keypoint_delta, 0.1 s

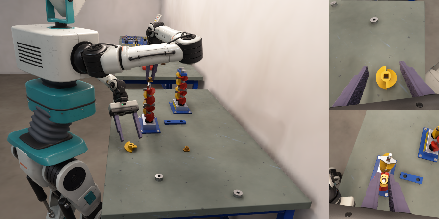R -55 350 1312, -11 91 41, 97 0 26, 17. L -121 566 1084, 32 71 -63, -89 0 -45, 72. Base. Camera 629, 2 37 93, 100 -5 0

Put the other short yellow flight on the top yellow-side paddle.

R501506499508500503491500498 L501517501498499499499501497 B500500500
